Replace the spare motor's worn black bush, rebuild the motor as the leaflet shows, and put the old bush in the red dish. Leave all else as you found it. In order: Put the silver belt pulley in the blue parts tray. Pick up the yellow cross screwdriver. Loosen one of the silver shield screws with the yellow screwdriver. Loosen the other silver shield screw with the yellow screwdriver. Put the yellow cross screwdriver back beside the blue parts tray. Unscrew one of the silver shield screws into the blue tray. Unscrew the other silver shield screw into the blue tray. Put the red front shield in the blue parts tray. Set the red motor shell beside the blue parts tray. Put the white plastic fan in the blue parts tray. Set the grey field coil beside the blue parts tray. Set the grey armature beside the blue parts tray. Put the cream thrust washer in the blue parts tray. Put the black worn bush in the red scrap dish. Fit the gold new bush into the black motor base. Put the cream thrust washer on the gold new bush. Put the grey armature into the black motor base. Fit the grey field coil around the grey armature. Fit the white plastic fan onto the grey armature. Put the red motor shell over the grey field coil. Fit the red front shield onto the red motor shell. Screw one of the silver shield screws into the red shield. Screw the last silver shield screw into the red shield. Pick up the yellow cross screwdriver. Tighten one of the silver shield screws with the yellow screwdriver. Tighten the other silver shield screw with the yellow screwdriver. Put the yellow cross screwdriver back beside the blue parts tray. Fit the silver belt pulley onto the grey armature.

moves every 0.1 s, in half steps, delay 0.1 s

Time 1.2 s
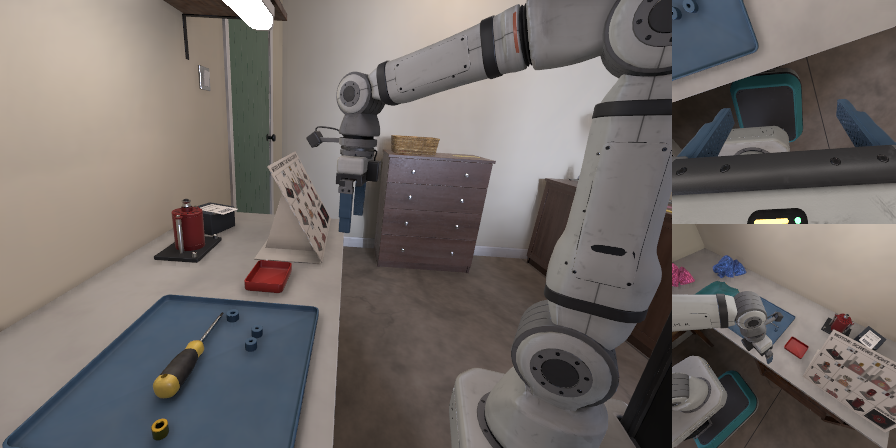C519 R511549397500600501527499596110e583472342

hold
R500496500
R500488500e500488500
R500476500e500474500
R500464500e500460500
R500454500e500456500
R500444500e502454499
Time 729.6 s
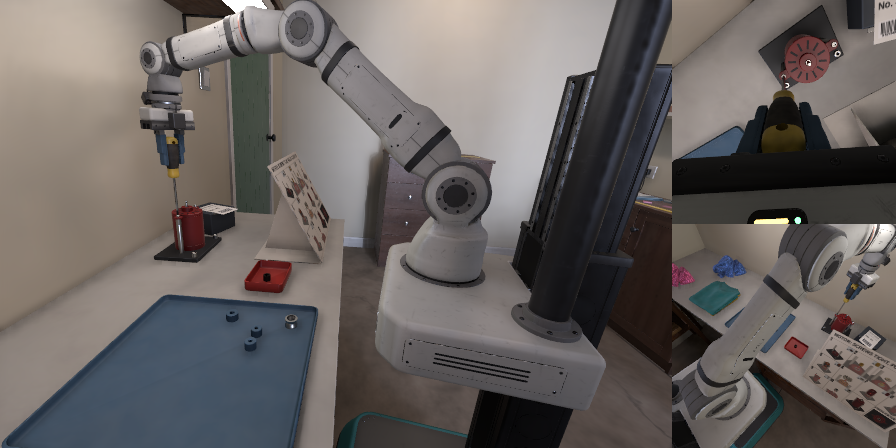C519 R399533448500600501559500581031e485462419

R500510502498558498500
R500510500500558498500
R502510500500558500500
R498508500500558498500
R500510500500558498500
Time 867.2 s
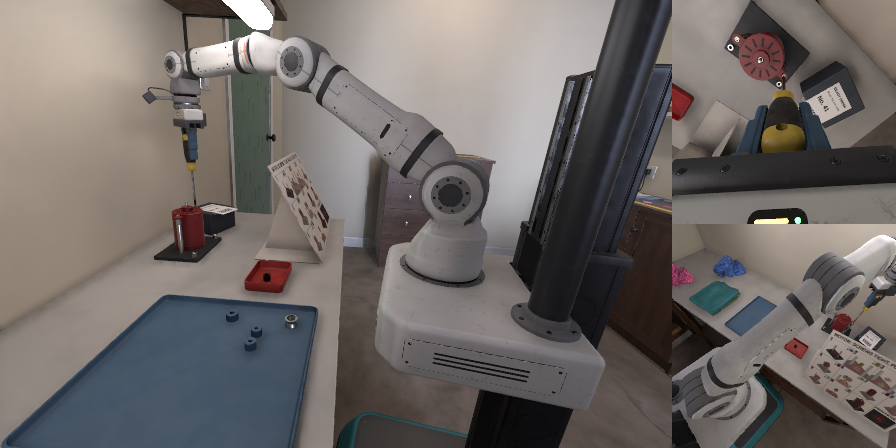C519 R399532475500600501434499575031e481474432

R500504500
R502504500
R502504500
R502506500
R500506500
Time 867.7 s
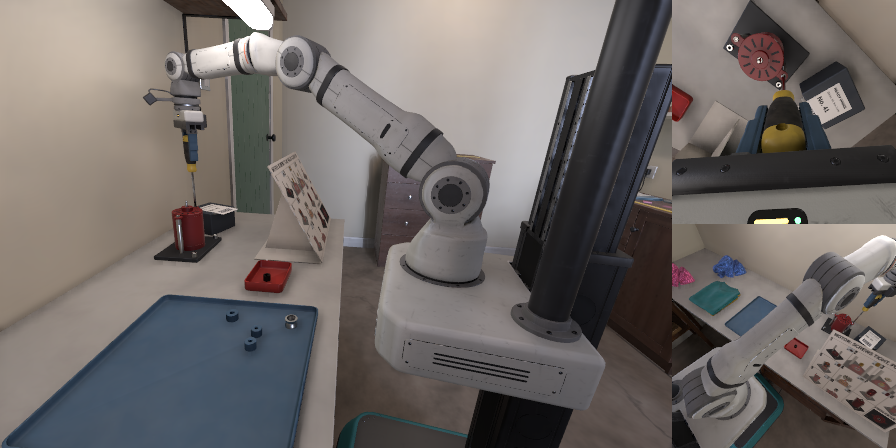C519 R399533475499600501434499575031e481474432

R500508500
hold
R500506500
hold
hold
hold
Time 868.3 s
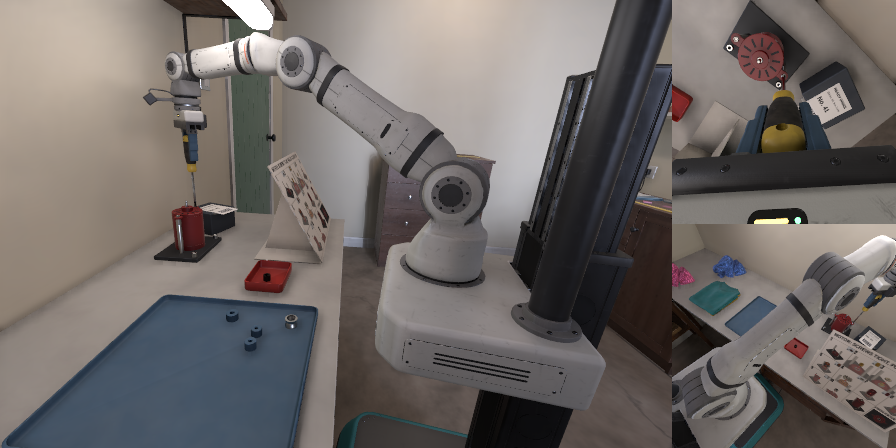C519 R399533475500600501434499575031e481474432

R500508500
hold
R500510500
R502510500500512500500
R502510500500532500500
R498510500500550498500
R498508500500556498500
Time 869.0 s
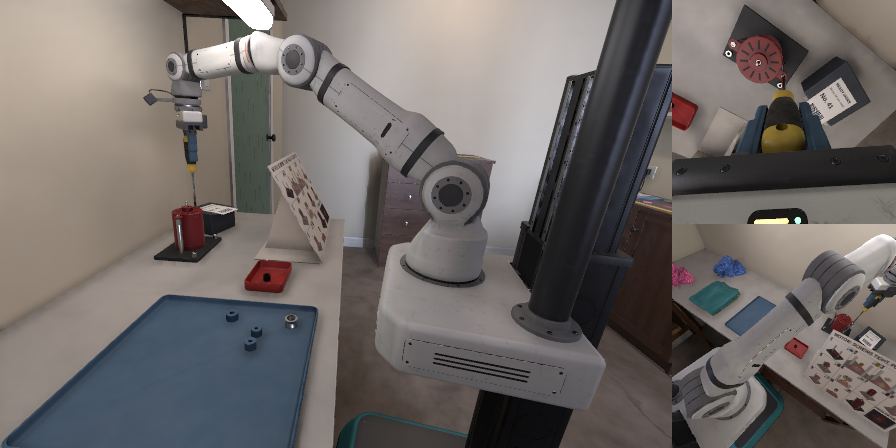C519 R399533474499600501450499586031e481473432

R498508500500558498500
R500510500500558500500
R500510500500558500500
R500510500500558500500
R500510500500558500500
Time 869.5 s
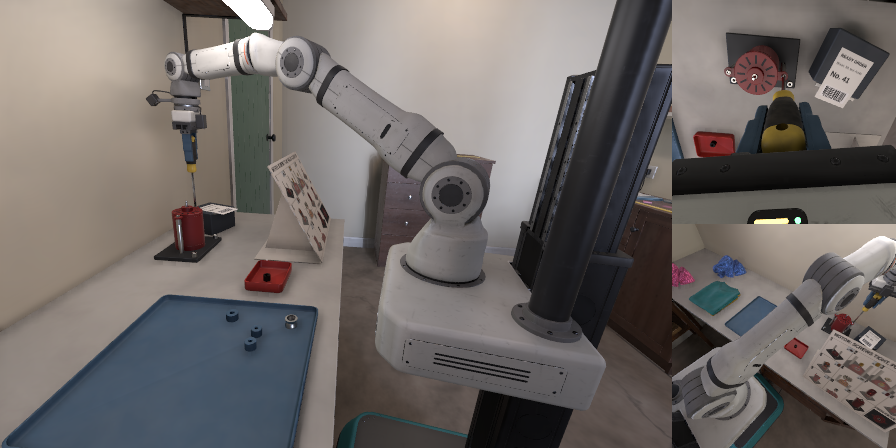C519 R399533474500600501497499600031e481474432

R502510502498558500500
R502510502498558500500
R498510498500558498500
R498510498500558498500
R498510500500558498500
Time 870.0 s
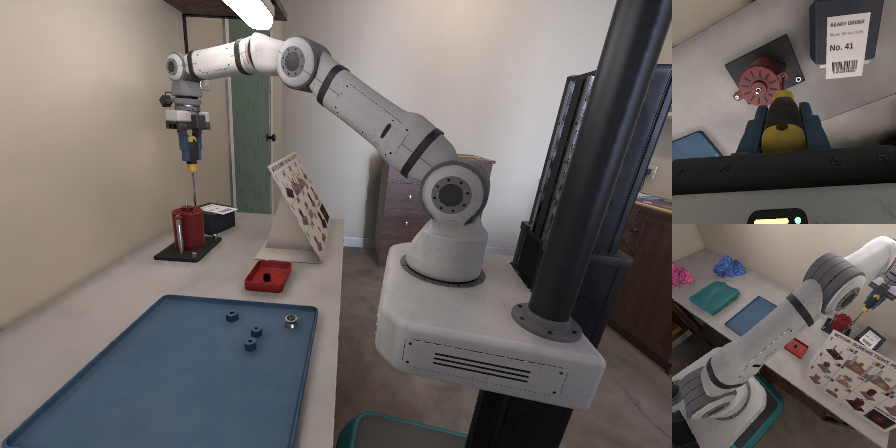C519 R399533474501600501546499589031e481474432

R500510502498558500500
R500510498500558500500
R500510498500558500500
R500510498500558500500
R498510502498558498500
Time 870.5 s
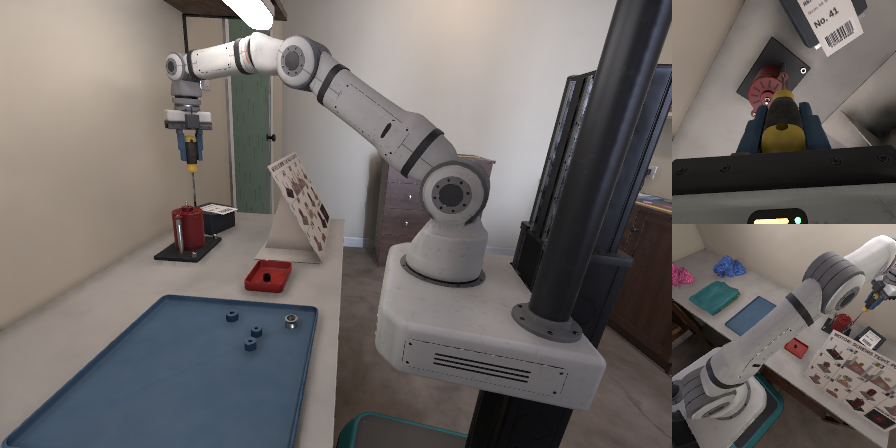C519 R399533473500600501583500556031e482473432

R498510502498558498500
R498510498500558498500
R500510500500558500500
R500510500500558500500
R500510502498558500500
